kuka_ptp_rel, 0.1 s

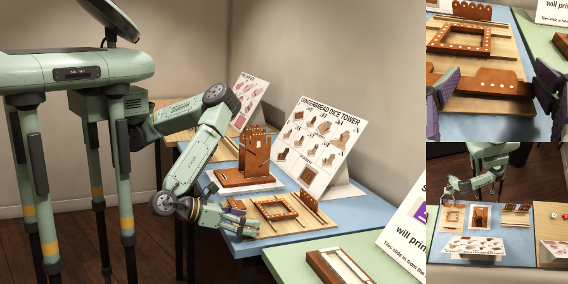R joints 58 117 120 121 119 113 -155, 311 -497 893, 85 -42 -31, -40 -91 13, 92. Torso joints 618. Base. Camera -288 -1116 1418, 57 75 -32, 80 -61 1

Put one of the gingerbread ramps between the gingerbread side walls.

PTP_REL {A1 -0.80, A2 1.05, A3 -0.94, A4 0.63, A5 -0.31, A6 -0.44, A7 1.08}
GRIP(82.8)
